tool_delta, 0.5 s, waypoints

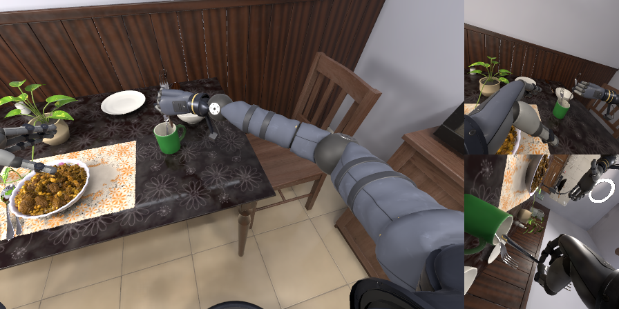R -215 374 589, -48 18 86, -88 -5 -48, 0, tips 18 36 106, 20 52 108, 7 44 63, -10 43 56, -22 42 51. L -413 338 327, 72 53 44, 38 22 -90, 96, tips 15 12 123, 21 -106 124, 4 -106 125, -13 -107 122, -28 -104 102. Camera 580, 0 74 67, 100 0 0

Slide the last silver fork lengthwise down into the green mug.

R560499505500500500500t500506497i501494496m500500501r500500500l500500500 L500500500
